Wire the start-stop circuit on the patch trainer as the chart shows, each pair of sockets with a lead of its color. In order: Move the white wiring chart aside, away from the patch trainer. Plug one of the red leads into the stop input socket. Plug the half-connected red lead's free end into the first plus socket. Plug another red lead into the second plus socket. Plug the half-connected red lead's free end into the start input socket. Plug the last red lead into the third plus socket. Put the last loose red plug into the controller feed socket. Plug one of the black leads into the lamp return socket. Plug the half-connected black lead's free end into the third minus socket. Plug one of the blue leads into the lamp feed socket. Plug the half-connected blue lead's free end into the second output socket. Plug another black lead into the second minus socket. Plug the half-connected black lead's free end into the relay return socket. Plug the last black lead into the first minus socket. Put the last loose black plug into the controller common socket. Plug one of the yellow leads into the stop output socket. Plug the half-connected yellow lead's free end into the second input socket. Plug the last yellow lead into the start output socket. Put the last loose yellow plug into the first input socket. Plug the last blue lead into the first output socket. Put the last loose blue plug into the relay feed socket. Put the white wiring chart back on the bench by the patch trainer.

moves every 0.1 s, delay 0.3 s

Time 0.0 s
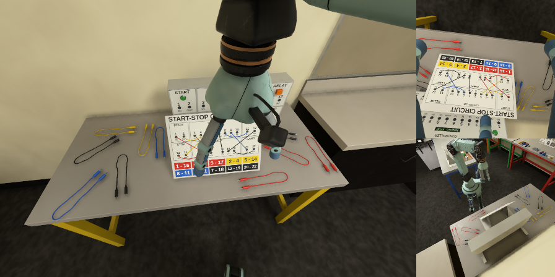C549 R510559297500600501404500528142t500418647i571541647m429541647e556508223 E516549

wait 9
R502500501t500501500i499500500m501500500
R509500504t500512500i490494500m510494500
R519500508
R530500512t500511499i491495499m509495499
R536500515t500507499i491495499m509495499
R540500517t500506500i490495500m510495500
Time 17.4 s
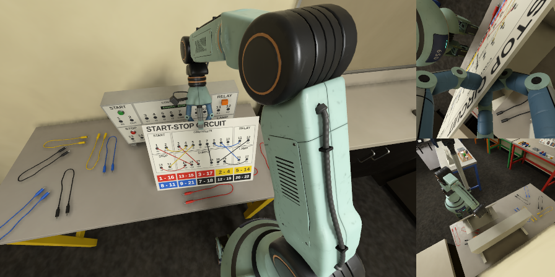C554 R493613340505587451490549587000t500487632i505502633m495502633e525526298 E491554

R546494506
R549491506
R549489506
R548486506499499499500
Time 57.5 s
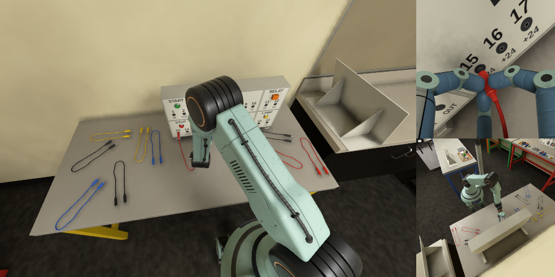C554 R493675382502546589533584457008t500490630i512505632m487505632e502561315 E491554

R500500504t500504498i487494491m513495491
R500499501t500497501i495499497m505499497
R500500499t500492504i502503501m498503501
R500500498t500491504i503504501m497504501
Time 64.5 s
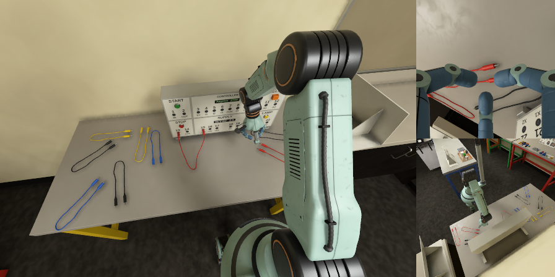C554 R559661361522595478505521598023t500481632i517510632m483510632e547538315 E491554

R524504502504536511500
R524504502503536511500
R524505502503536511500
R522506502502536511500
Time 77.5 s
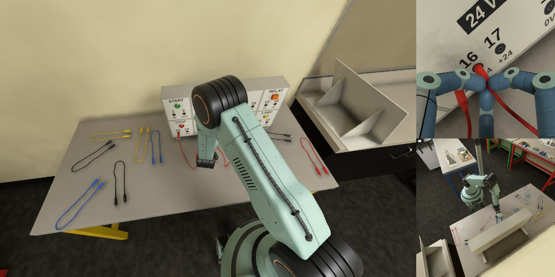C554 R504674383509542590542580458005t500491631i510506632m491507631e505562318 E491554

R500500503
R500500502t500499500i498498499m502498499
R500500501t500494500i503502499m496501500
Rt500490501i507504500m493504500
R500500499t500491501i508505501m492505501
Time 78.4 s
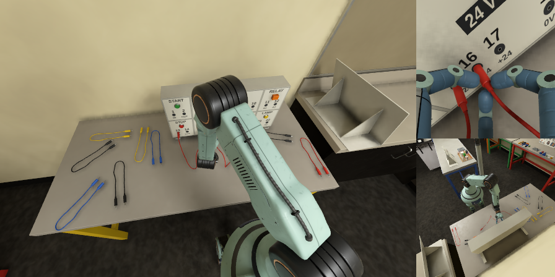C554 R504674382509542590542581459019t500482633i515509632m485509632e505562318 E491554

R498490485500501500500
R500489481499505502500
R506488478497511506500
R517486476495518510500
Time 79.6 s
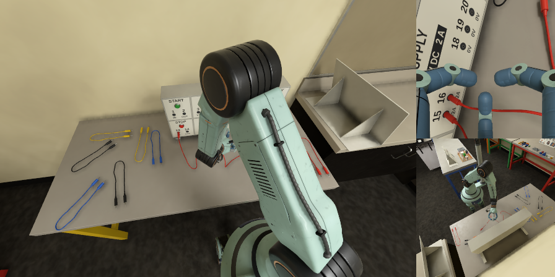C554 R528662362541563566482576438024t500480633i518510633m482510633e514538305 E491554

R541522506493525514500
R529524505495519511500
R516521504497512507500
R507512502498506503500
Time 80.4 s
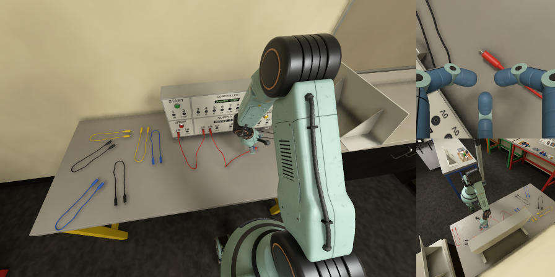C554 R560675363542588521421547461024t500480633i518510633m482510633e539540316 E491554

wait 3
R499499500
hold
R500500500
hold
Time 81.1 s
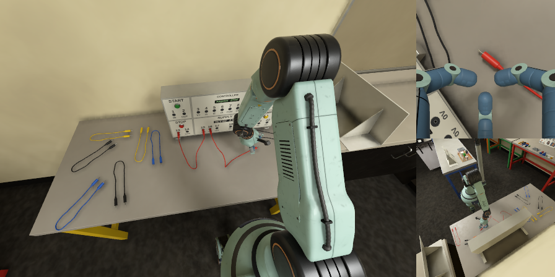C554 R560675363542588520421547461024t500480633i518510633m482510633e539540316 E491554

R504507500
R510518501
R513525502500501500500
R511524502
R507519501501501500500
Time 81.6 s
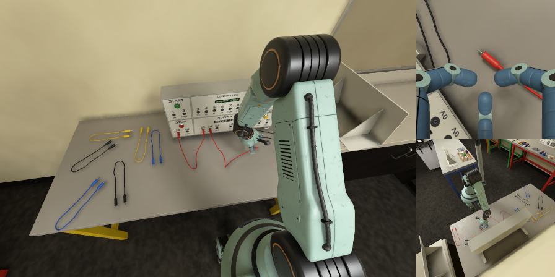C554 R561676363542588521421547461024t500480633i518510633m482510633e539541317 E491554

R503515500
R501512500500501500500
R501509501
R501507500
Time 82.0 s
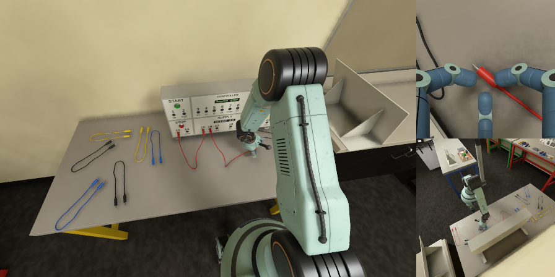C554 R565686364542588520420547462024t500480633i518510633m482510633e541548322 E491554

Ri500501501
Rm500502501
Ri500503502
Ri501503502
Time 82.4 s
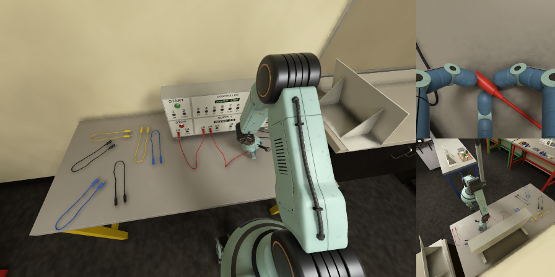C554 R566689364542588520420547463023t500480633i517508631m483508632e541552325 E491554

Rm501503501
R500504501
R500504501500501499500t500505500i497500502m504500501
Ri496500501m504499501
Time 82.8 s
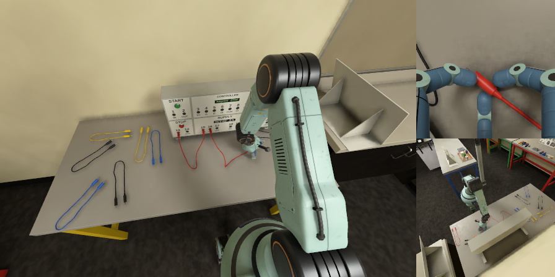C554 R566689364542588520420547463023t500480632i517508631m483508632e541552325 E491554

R500505501500500500500i496499501m504499501
Ri496499501m500501501
Rt500504500i496498500m499501500
Rt500499500i496498500
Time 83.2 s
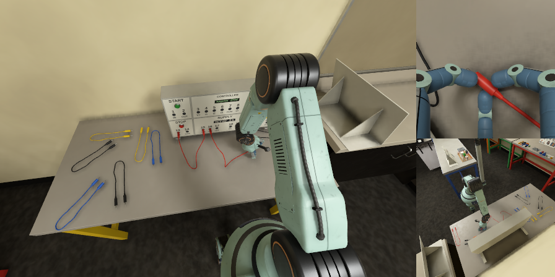C554 R566689365543588520420548464018t500481633i514507632m486508632e541552325 E491554

Ri499500500m501500500
Rt500502499i497499498m504499499
R500504500t500504499i496499497m505499498
hold
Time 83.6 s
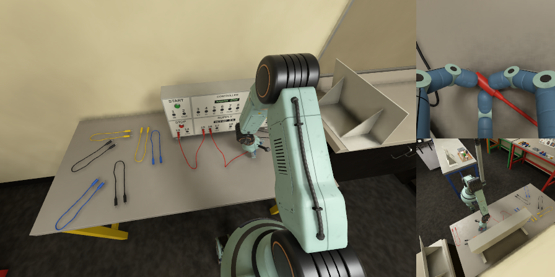C554 R566690365543588520420548464016t500481632i511505632m486507632e541552325 E491554

R500503500
R499501500
R499499500
R499496500
R498493499
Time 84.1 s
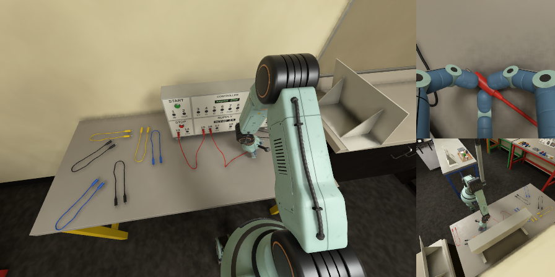C554 R566690364543588520420547464013t500482630i511504632m487506631e541552325 E491554

R497490498
R497488498
R497486499
R498489499
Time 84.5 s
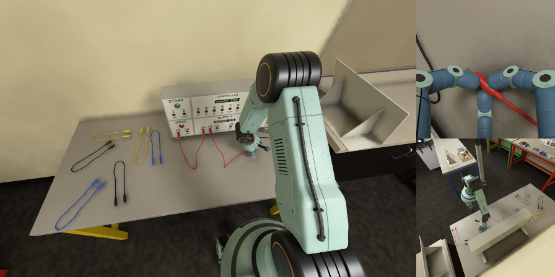C554 R565688364543588520420547464012t500484631i511505632m487506631e541550324 E491554

R499495499
R500499500
hold
hold
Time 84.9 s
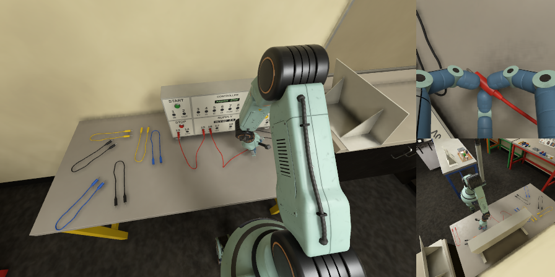C554 R564683364543588520420547464012t500484631i511505632m487506631e540546321 E491554

R496488499500496499500t500501500i495499497m505498498
R490475499501492498500m506498497
R478465498502487497500i494499496
R464461497502483496500t500501499
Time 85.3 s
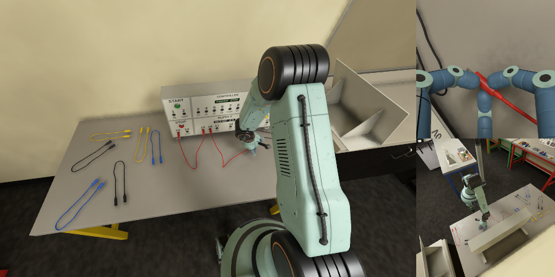C554 R564682363543588520420547463012t500484631i511505632m487506631e540546321 E491554

R452462496503481495500
R446466494503481495500
R442469493502480496500
R440472493502481496500
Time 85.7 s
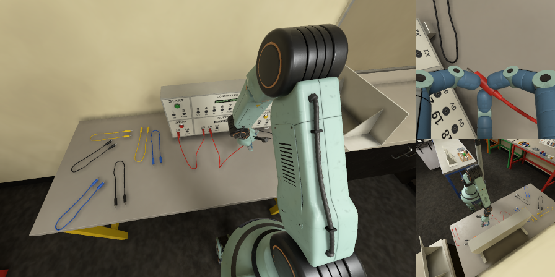C554 R552667363542585532432552449012t500485630i511505632m487506632e535535311 E491554

R439476493502481496500
R439479495502481496500t500500501
R438481496502481496500
R437482497503481496500
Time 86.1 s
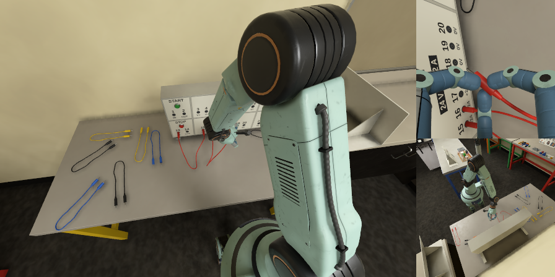C554 R526653361536581546453559434011t500485630i511505632m487506632e525526298 E491554

R437484499503481496500m506499497
R437485501502480496500
R438486506502480496500
R439487511503479496500i493499496
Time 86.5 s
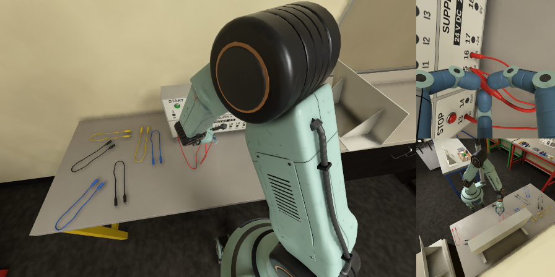C554 R499645360527577558478564426011t500485630i511505632m487506632e516524289 E491554

R445491519503479496500
R456495524503481496500
R471499525503485497500
R485502522502489499500
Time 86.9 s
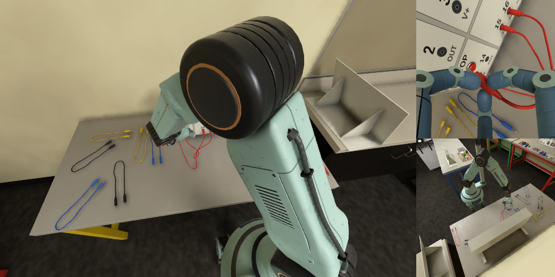C554 R472639364513573567505567426011t500485630i511505632m487506632e508526286 E491554

R495502514
R499501505
hold
hold
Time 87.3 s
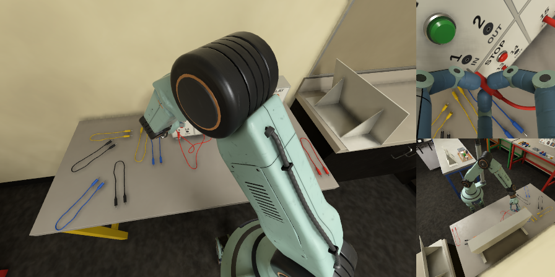C554 R460639373503571570522568430011t500485630i511504632m487506632e504531290 E491554

hold
hold
R501500500499500499500m507499496
R501501501495502499500
R501501503491504499500i493500496
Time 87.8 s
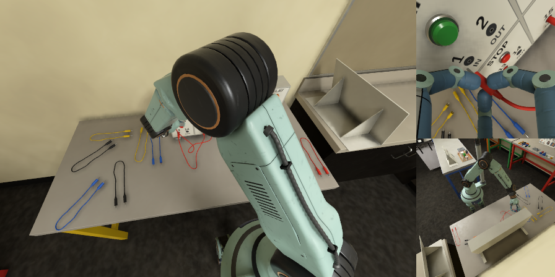C554 R460639374502571570522568430011t500485630i511504632m487506632e504531290 E491554

R500501504488505498500
R499500504488505498500
R499500503492503499500
R500500503
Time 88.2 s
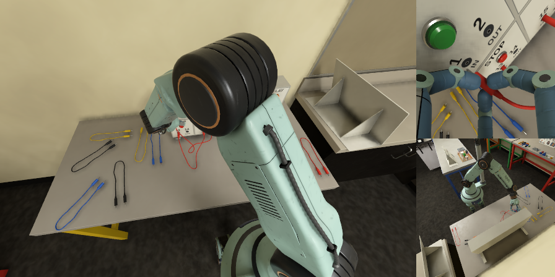C554 R461640374505576565521563425011t500485630i511504632m487507632e504532291 E491554

R500501504
R499501506
R499501507
R499501508500500500500
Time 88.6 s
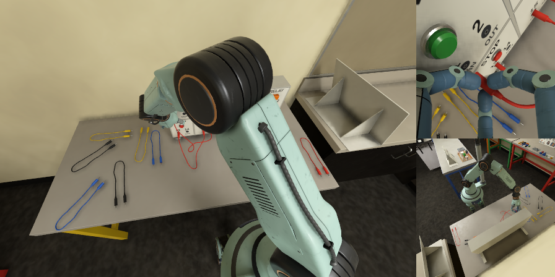C554 R461640375509583555518553417011t500485630i511505632m487507632e504534294 E491554

R500502508505499500500
R500502507511498501500i494498496m505497496
R500501505514498502500
R500500502515497502500t500498500m505497497
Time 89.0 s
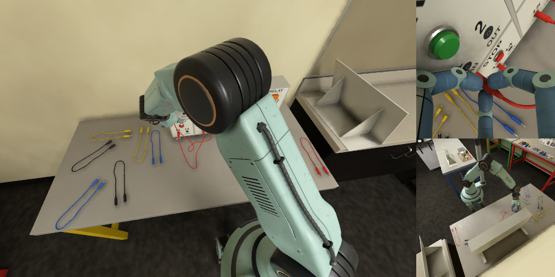C554 R460640376509581557518555419010t500488630i511505632m487507632e504534294 E491554

R500501501515497502500
R500501501516497503500
R500500501517496503500
R499500501516496502500
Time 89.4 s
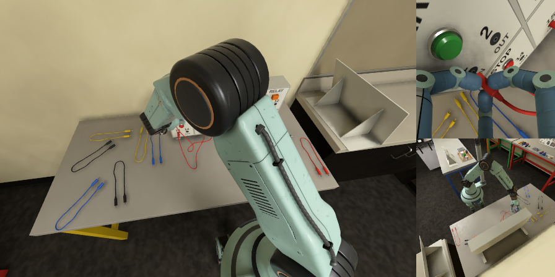C554 R460640378505568573520571432011t500486630i511505632m487507631e503534293 E491554

R498500501510498502500
R498500501
hold
hold
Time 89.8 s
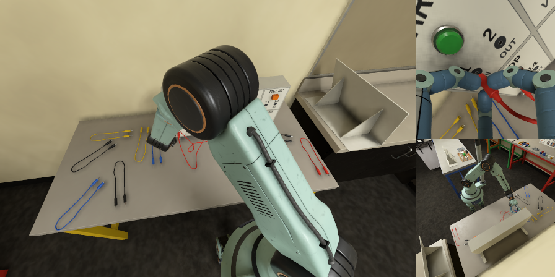C554 R460639378499549587520585452011t500485630i511504632m487507632e500536293 E491554

hold
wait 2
R499500502t500503498i490496493m510495493
R498500503t500508495i484493488m516492488
R498499506t500508495i483492486m517492487
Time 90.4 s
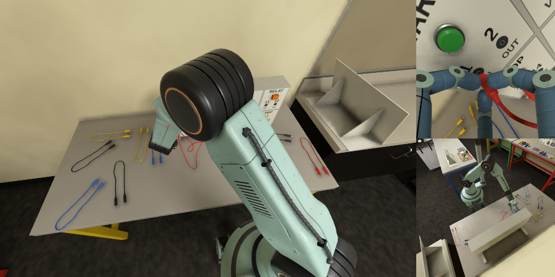C554 R460639378498546589519587455011t500485630i511504632m487506632e499537293 E491554

R498499508i483494487
R499500505t500502499i487496491m512495492
R499500501t500496504i496501498m504499499
R499500500t500493506i502505501m498502502
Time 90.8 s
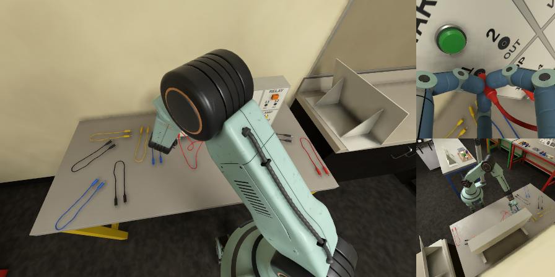C554 R460639380498546589519587455007t500490627i512502631m488505630e499538294 E491554

R500500498t500493506i504505502m497503503
R501502491t500496503i503506502
R502503484t500505501i500503501m499501501
R502503487
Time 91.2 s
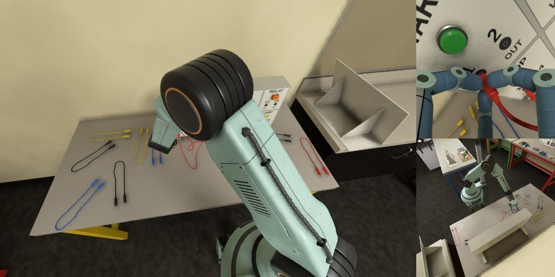C554 R460639379498546589519587455012t500486631i513505632m487507631e499538293 E491554

R501503494t500506500i499500500
Rt500505500
R500501500t500501499i498498499m502499499
R500500500t500503497i495497497m505497497
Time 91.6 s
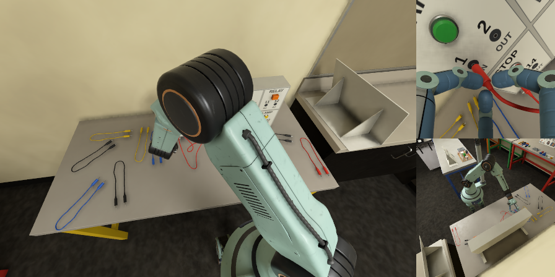C554 R460640375497546589519587455014t500489633i514509633m485508633e498537292 E491554

R500500502
R499498505t500503498i496498498m505497498
R498497508
R498497509t500502499i497498498m503498498
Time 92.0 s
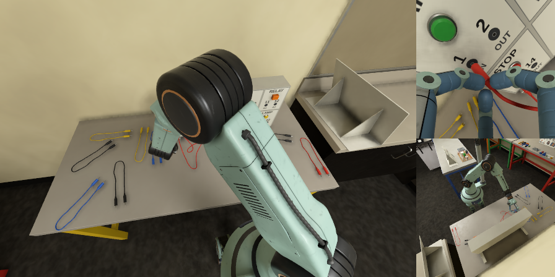C554 R460640374497546589519587455008t500491632i511507631m488507631e498537292 E491554

R499497510t500501500m502498499
R499498510i497497499
R498498509
R498500508
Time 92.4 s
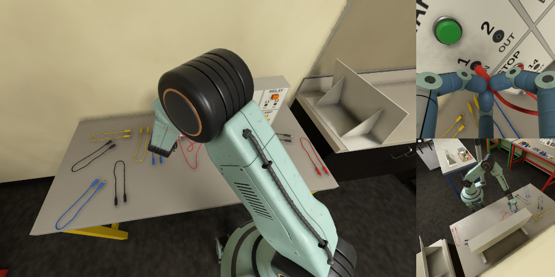C554 R460639376497547588519587455006t500493630i511507631m490507630e499537293 E491554

R499502507
R500502503
R501501501
R501500501i497498499
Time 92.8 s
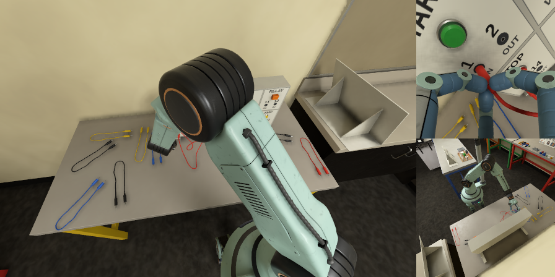C554 R459639377498547588519587455006t500493630i511507631m489507630e499537293 E491554

Rm503499499
hold
hold
Ri499499499m501500499
R501500501t500499500i499500500m500499500
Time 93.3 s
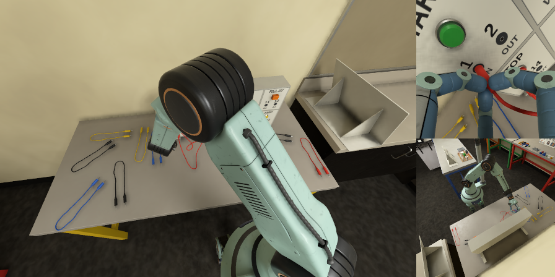C554 R460639377497546589519587455005t500493631i511506631m489506631e499537292 E491554

R501500500t500498500i502501500m498501500
R501500499t500495500i504502500m496502500
R500500498t500490501i507504501m493505501
R500498496t500491501i504503501m496503501
R501497493t500493501i503502501
R501495491m499501501
R500492489
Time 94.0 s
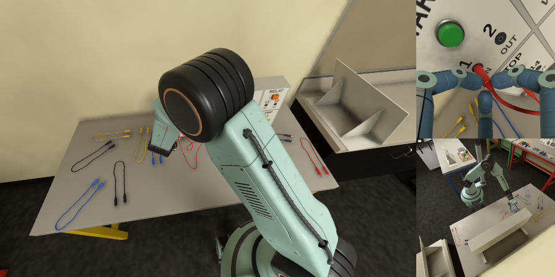C554 R460639376498546589519587455017t500485632i515509632m484509631e499537292 E491554

R500489485
R501487481500498499500
R503486477499495498500
R508482468497490494500
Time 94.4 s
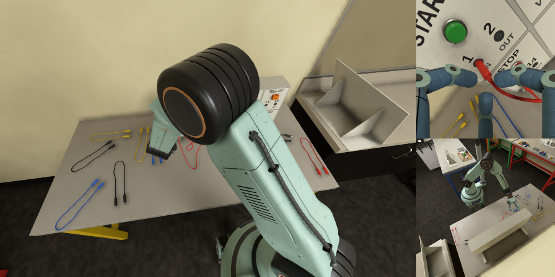C554 R460636372497546589519587455023t500481632i517510632m483510632e500534289 E491554

R517481462495485490500
R536487464493483484500
R554496473491482480500
R564504484490482477500
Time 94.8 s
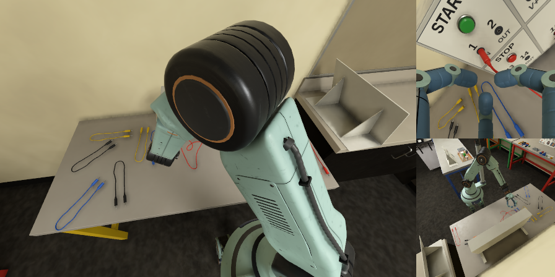C554 R462629360491549587529584455023t500481632i517510632m483510632e505526282 E491554

R566509492489482477500
R567512496488482477500
R568514498488481476500
R568515499488480477500
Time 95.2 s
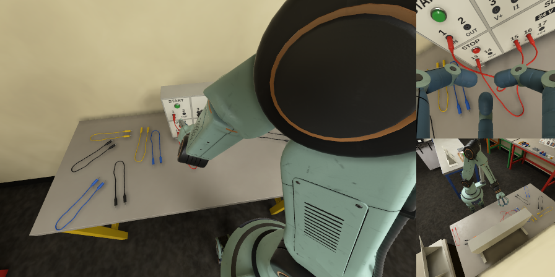C554 R485628349486563576564565458023t500481632i517510632m483510632e523514274 E491554

R568515500487478478500
R566515501486476480500
R567516501485475481500
R569517501485472483500
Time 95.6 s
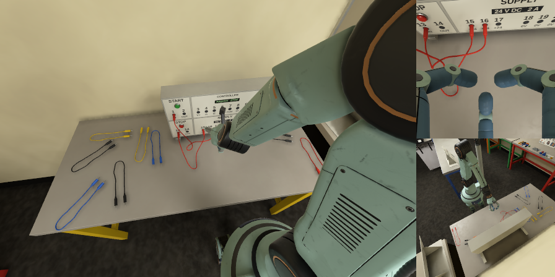C554 R514635347490580559591531473023t500481632i517510632m483510632e538510271 E491554

R571518502484469485500
R572519502483467488500
R571518502482466490500
R568517502482464492500
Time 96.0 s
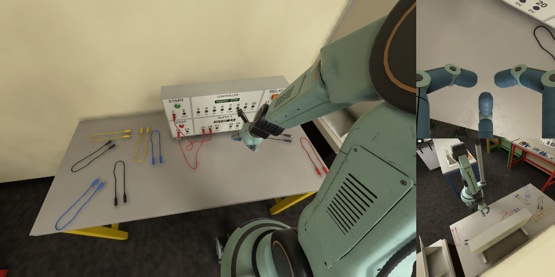C554 R543641347493593536599503510023t500481632i517510632m483510632e547510275 E491554

R567517502481463494500
R567516503482463496500
R568517503482463498500
R571519503481463500500
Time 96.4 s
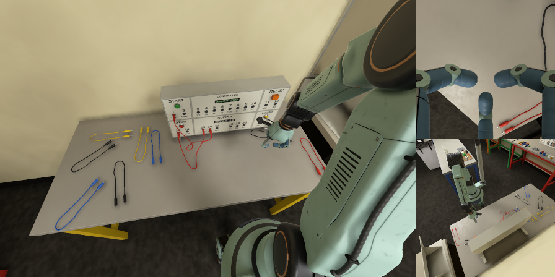C554 R573649346494600507581501559023t500481632i517510632m483510632e559517289 E491554

R573520503480465501500
R573522502480468502500
R572525500481472503500
R565529497483477504500
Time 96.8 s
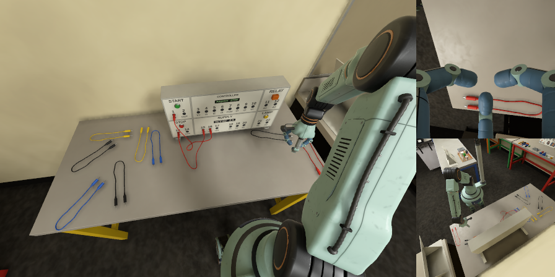C554 R603656345499597477538522590023t500481632i517510632m483510632e574531304 E491554

R553533495485481504500
R531533494488486504500
R512529493491491503500
R502519496495495502500
